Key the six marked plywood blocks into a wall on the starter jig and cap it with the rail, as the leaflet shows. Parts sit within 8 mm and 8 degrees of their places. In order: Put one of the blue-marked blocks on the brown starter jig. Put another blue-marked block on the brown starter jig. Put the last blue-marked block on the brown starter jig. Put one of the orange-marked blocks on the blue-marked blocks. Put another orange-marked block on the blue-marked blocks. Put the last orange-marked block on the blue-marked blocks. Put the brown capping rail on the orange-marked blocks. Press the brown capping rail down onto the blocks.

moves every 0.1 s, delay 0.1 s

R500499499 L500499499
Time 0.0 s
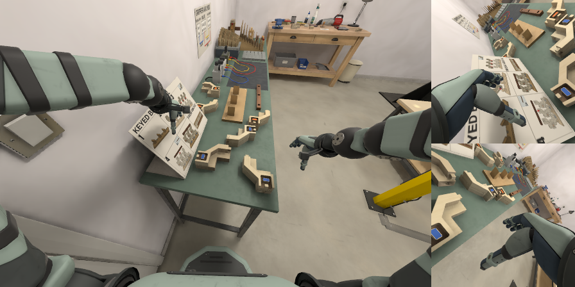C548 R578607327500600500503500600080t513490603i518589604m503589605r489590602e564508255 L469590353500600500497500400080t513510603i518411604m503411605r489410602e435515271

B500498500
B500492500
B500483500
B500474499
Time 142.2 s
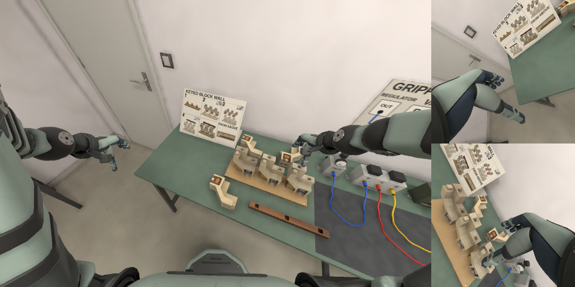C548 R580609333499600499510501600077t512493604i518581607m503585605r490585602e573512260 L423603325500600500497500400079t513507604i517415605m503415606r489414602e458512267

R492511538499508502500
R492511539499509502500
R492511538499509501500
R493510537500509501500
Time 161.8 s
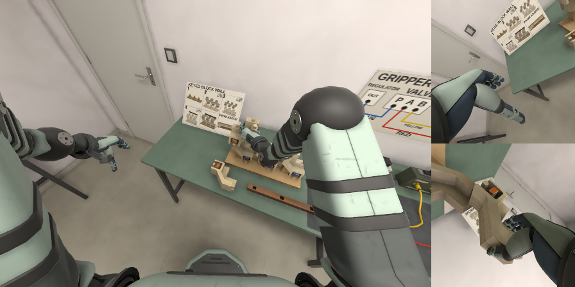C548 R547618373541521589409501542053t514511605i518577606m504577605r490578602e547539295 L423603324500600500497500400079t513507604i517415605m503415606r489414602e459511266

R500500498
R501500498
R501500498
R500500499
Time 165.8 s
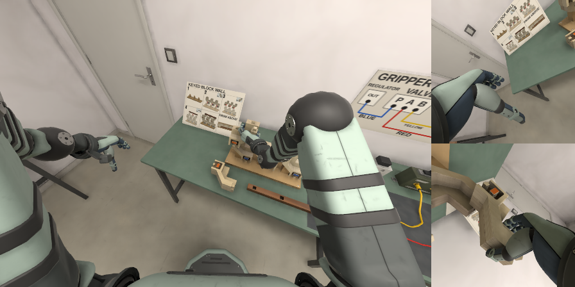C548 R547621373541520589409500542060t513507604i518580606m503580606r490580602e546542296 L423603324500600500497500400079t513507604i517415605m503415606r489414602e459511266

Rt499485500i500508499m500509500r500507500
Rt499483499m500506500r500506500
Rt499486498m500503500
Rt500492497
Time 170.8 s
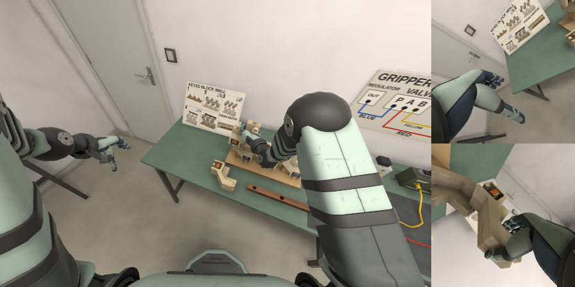C548 R547621373541520589409502541053t514505605i517571605m504571605r489570602e546541295 L423603324500600500497500400079t513507604i517415605m503415606r489414602e459511266

R499496499499499498500e503497499
R499496499499499498500
R500497499500499498500e509498500
R500498499
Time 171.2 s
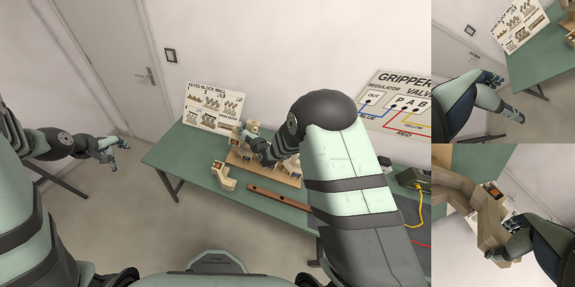C548 R546620374540520589408505540053t514505605i517571605m504571605r489570602e547540295 L423603324500600500497500400079t513507604i517415605m503415606r489414602e459511266

R500498498500500500500
hold
hold
Rt499540491r501492499
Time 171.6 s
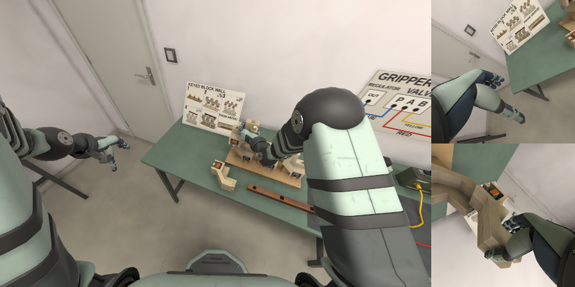C548 R546619374540520589408506540053t514505605i517571605m504571605r489570602e548540295 L423603324500600500497500400079t513507604i517415605m503415606r489414602e459511266

hold
R501499499500500500500
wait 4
R500499499500500499500t498540491i501473495
hold
R500498499500499499500
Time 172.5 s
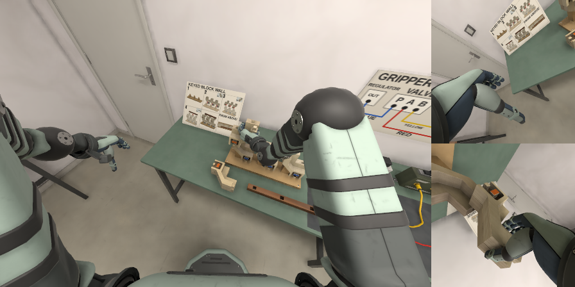C548 R546619374540520589408507540054t514505605i518571605m504571605r490570602e548540295 L423603324500600500497500400079t513507604i517415605m503415606r489414602e459511266

hold
R501499498499500499500
hold
R501500498
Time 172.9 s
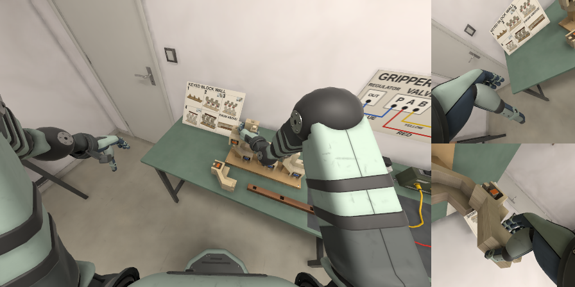C548 R546619374540520589408508539054t514505605i519571605m504571605r490570602e548539294 L423603324500600500497500400079t513507604i517415605m503415606r489414602e459511266

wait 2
R501500499
hold
R501500499
hold
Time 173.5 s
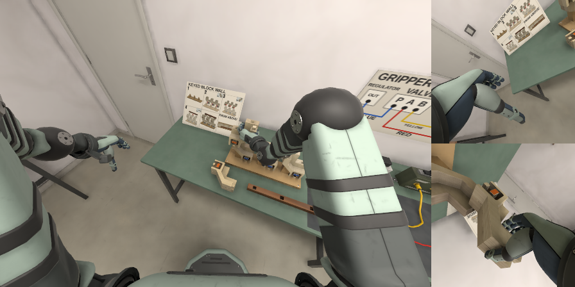C548 R545620374540520590408508539054t514505605i519571605m504571605r490570602e548540295 L423603324500600500497500400079t513507604i517415605m503415606r489414602e459511266

R502501499
hold
R501499499500500500500
hold
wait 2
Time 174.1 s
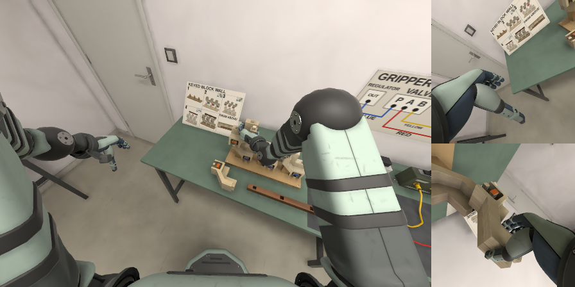C548 R546620374540520590408507539054t513505605i518571605m504571605r490570602e548540295 L423603324500600500497500400079t513507604i517415605m503415606r489414602e459511266

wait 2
R501500499500500499500t499538492i499474495m500485497
Rt498519499i499487499m500493499r500496500
Rt500499500i501500500m500500501r500501500
Ri501501500m500501500
R501499499r500501500
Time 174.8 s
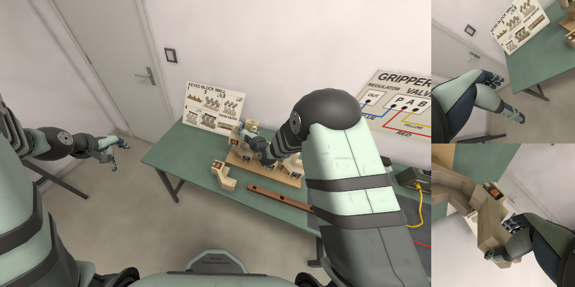C548 R546620375540520590408508539058t514502605i518573605m503572606r489571602e547540295 L423603324500600500497500400079t513507604i517415605m503415606r489414602e459511266

R501499499t499500500i500501500m500501499r500501500
Rt500499500i500501500m500501500r500502500
Rt499496500i500505500m500506500r500506500
Rt499492500i499510500m500510500r500510500
Rt499488498i499511500m500511500r500512500
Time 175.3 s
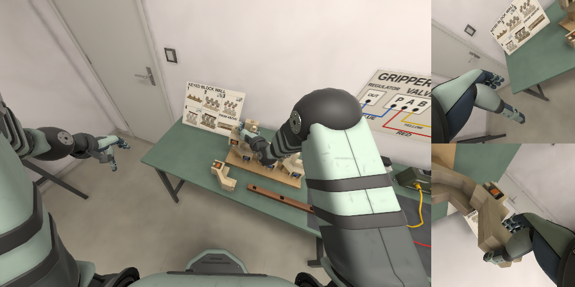C548 R546620374540520590408508539069t513497605i518579605m503578605r489577603e547540295 L423603324500600500497500400079t513507604i517415605m503415606r489414602e459511266

Rt500489497m500509500r500510500
Rt500492497i500503500
hold
hold
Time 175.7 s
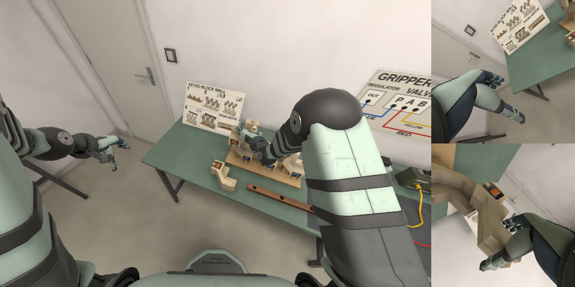C548 R546620374540520590408508539080t513486601i518586605m503587606r489587603e547540295 L423603324500600500497500400079t513507604i517415605m503415606r489414602e459511266

Rt500501500
Rt500503501
Rt500505501
Rt500505502
Rt500506502
Rt501505502
R501499498t501505501
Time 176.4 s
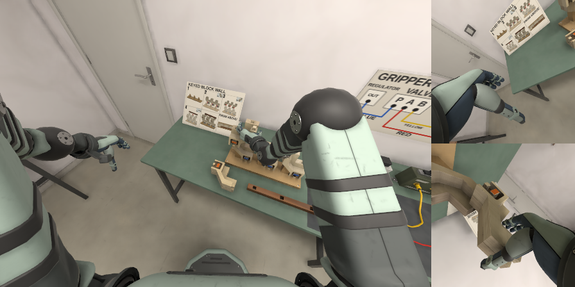C548 R546620375540520590408508539080t513492603i518585605m503587605r489587603e547540295 L423603324500600500497500400079t513507604i517415605m503415606r489414602e459511266

R502499497t501504501
R502499496
R501499496t500501500
R501499495t500500499
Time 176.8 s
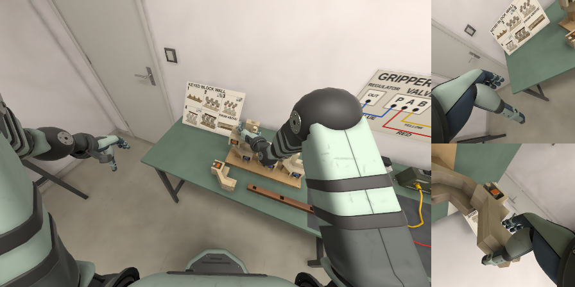C548 R546620373540520590408508539077t514496605i518585605m503587605r489587603e547540295 L423603324500600500497500400079t513507604i517415605m503415606r489414602e459511266

R501498494t500499499
R501498494
Rt499496500
Rt499496500
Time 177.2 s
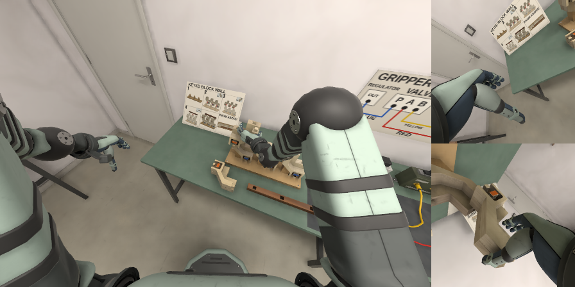C548 R546619372540520590408508539078t514495604i518585605m503587605r489587603e547539294 L423603324500600500497500400079t513507604i517415605m503415606r489414602e459511266

hold
R500500498
hold
hold
R500499498t500502501r500501500
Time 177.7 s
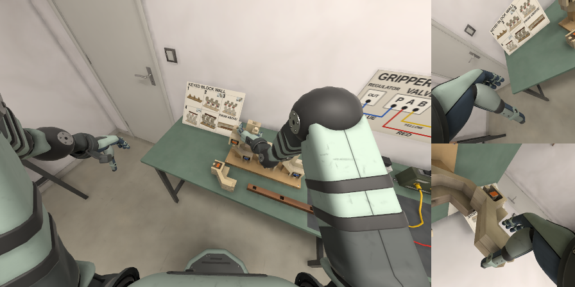C548 R546619372540520590408508539080t513492604i518585605m503587605r489587603e546539294 L423603324500600500497500400079t513507604i517415605m503415606r489414602e459511266

R498497493t500503501r500498500
R496496486t500502501i500499500m500498500
R493495479i500499500e507491495
R491494473i500501500e510489494
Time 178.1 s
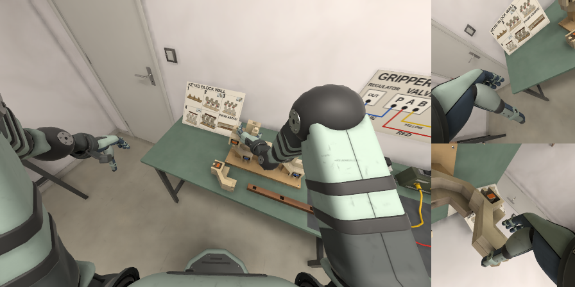C548 R544618367540520590408508539078t513494605i518582606m503586605r489585603e547537293 L423603324500600500497500400079t513507604i517415605m503415606r489414602e459511266

R492491467i500503499
R494488463499500500500
R502487465497500501500e501484487
R511489471494501503500
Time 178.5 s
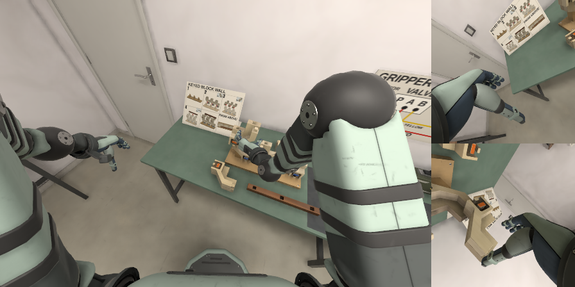C548 R542614353540522589408508539077t513494605i518583606m503585605r489585603e546530287 L423603324500600500497500400079t513507604i517415605m503415606r489414602e459511266

R519494482490501506500
R524499492486501508500
R526501499484501508500
R526502502485501508500
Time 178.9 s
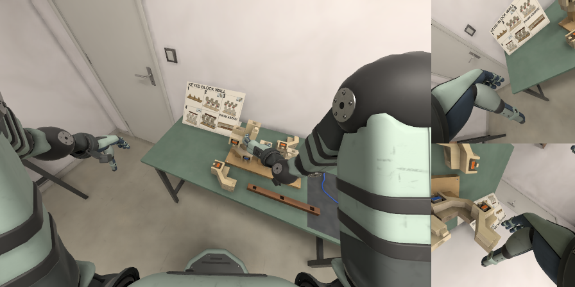C548 R550613348538542583408506539077t513494605i518582606m503585605r489585603e553524282 L423603324500600500497500400079t513507604i517415605m503415606r489414602e459511266

R526503503485502508500
R527504503484502508500
R528503504484501508500
R527503503484501508500
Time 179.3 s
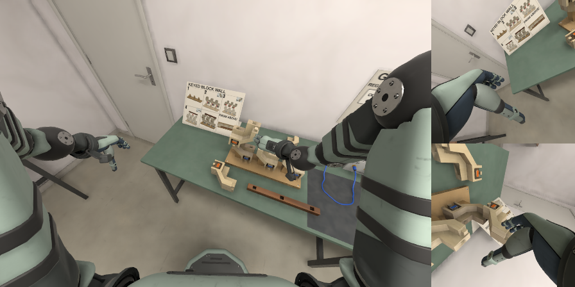C548 R561616350533563570408504540077t513494605i518582606m503585605r489585603e562522280 L423603324500600500497500400079t513507604i517415605m503415606r489414602e459511266

R527504503484502508500
R527505503484502508500
R525506504485501508500
R524506505485501508500
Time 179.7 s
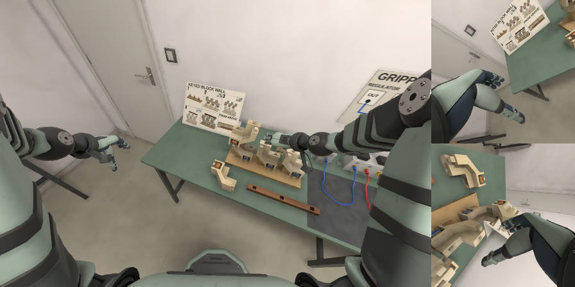C548 R572619351526581553409502541077t513494605i518582606m503585605r489585603e570524281 L423603324500600500497500400079t513507604i517415605m503415606r489414602e459511266

R525505505484501508500
R525503504484502508500
R525502504484502508500
R524503505484501508500
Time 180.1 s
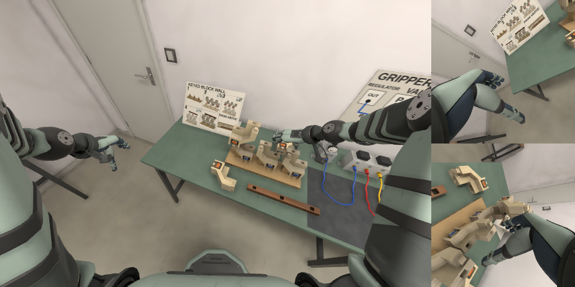C548 R582621352516594532409501543077t513494605i518582606m503585605r489585603e580530283 L423603324500600500497500400079t513507604i517415605m503415606r489414602e458511266

R524504506485501508500
R523505506485501508500
R521505505487501507500
R518505503489501505500
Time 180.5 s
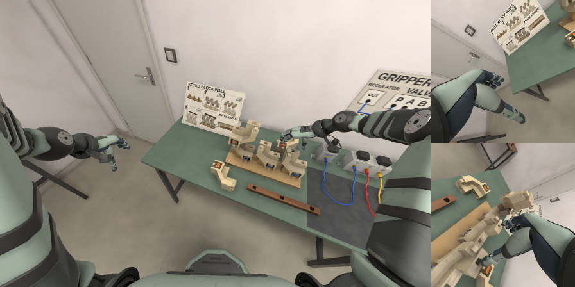C548 R592623354505599510410500544077t513494605i518582606m503585605r489585603e593543286 L423603324500600500497500400079t513507604i517415605m503415606r489414602e458511266

R512503501492501504500
R507501500495501503500
hold
hold
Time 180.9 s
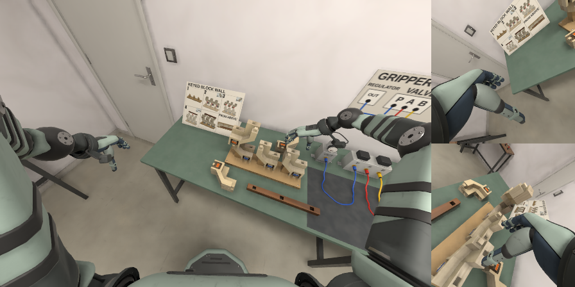C548 R596625355501600502411500545077t513494605i518582606m503585605r489585603e598550287 L423603324500600500497500400079t513507604i517415605m503415606r489414602e458511266

hold
hold
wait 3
R498499498
hold
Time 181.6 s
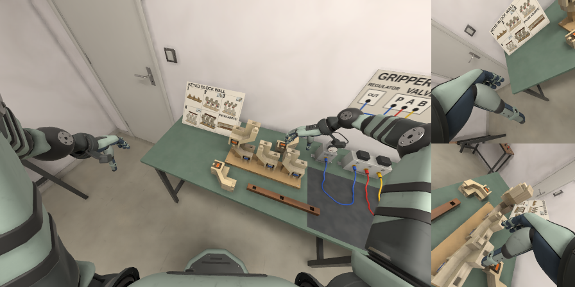C548 R596625355501600502411500545077t513494605i518582606m503585605r489585603e598550287 L423603324500600500497500400079t513507604i517415605m503415606r489414602e458511266

hold
hold
B502498500
B509492502
B518482504
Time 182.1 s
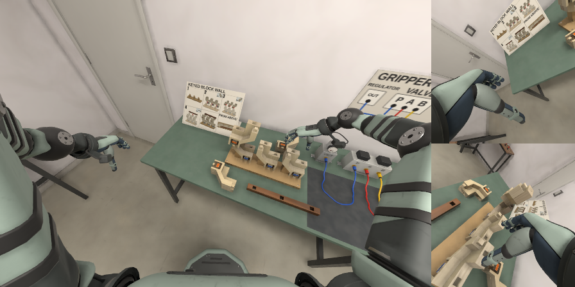C548 R596624355501600502411500545077t513494605i518582606m503585605r489585603e599550288 L423603324500600501497501400079t513507604i517415605m503415606r489414602e459511267

R502501501499500500500 B528473506
B536466508
B542460509
R501501501 B545457510
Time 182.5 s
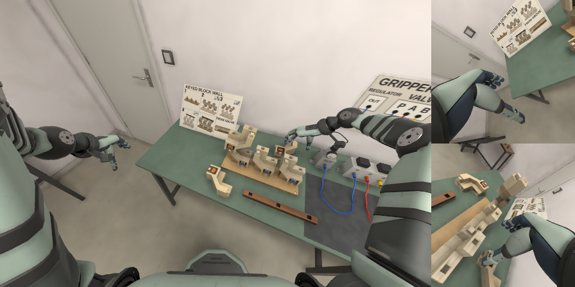C548 R596624355501600501411500545077t513494605i518582606m503585605r489585603e601551290 L423603325500600500497500400079t513507604i517415605m503415606r489414602e461512269

B547455510
B546457510
B542460510
B537465509
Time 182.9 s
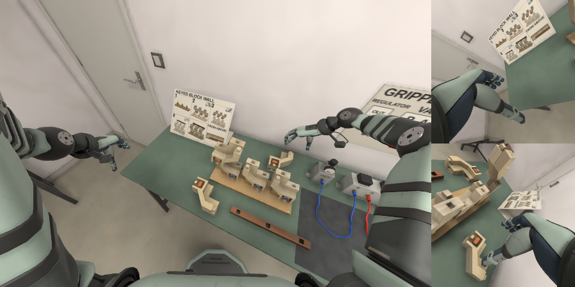C548 R595625355501600501410500545077t513494605i518582606m503585605r489585603e599550289 L423603324499600500497500400079t513507604i517415605m503415606r489414602e459511267

B530471507
B521479504
B512489502
hold
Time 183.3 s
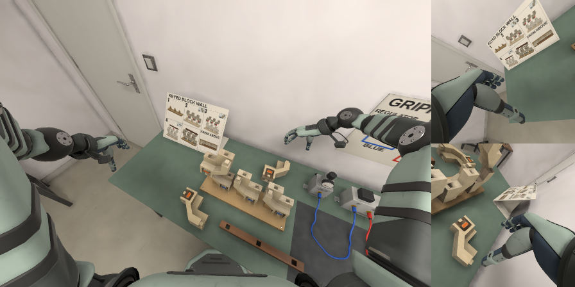C549 R595625354501600501410500545077t513494605i518582606m503585605r489585603e597549285 L422603323499600500497500400079t513507604i517415605m503415606r489414602e457511265

hold
hold
hold
hold
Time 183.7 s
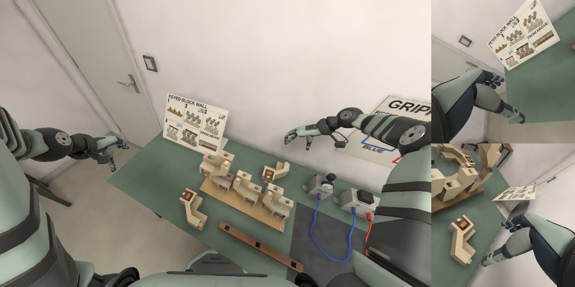C548 R596624355501600502410500544077t513494605i518582606m503585605r489585603e599550287 L423603324500600501497501400079t513507604i517415605m503415606r489414602e459511267

R502502501
hold
hold
hold
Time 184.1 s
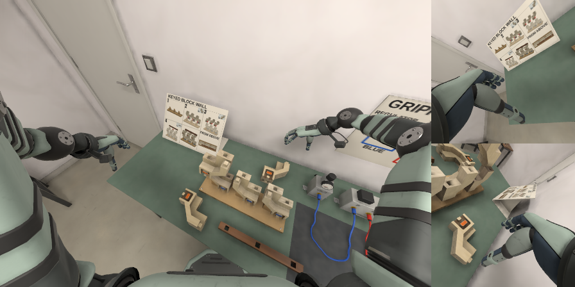C548 R595625355501600501411500545077t513494605i518582606m503585605r489585603e598550286 L423603324500600500497500400079t513507604i517415605m503415606r489414602e458511266

R498504498
R499510499
R499517500
R499521499
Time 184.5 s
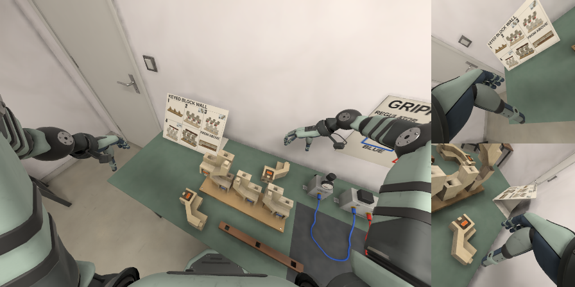C548 R595627355501600501411500545077t513494605i518582606m503585605r489585603e598552288 L423603324500600500497500400079t513507604i517415605m503415606r489414602e458511266

R499525499
R499526499
R499528500
R499529500
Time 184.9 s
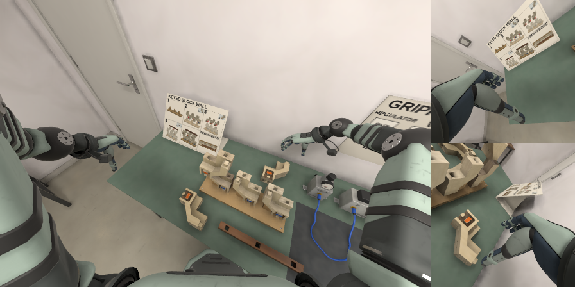C548 R595639355501600501410500545077t513494605i518582606m503585605r489585603e599559291 L423603324500600500497500400079t513507604i517415605m503415606r489414602e458511266

R500529500
R500529500
R499530500
R499530500
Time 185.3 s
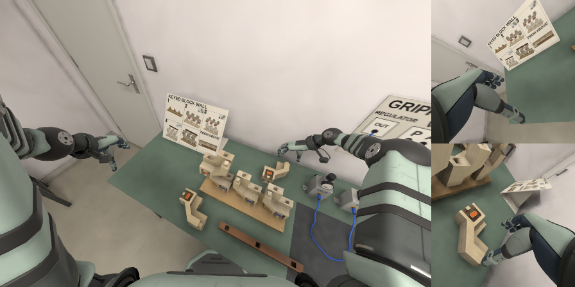C548 R595652356501600501410500545077t513494605i518582606m503585605r489585603e599570293 L423603324500600500497500400079t513507604i517415605m503415606r489414602e458511266

R500526499
R500521498501500500500
R500514498
R499508498
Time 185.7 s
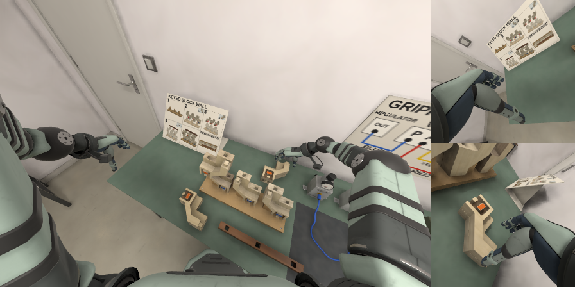C548 R596662356501600502410500544077t513494605i518582606m503585605r489585603e599579293 L423603324500600500497500400079t513507604i517415605m503415606r489414602e458511266

R499503498 L499500499
hold
hold
hold
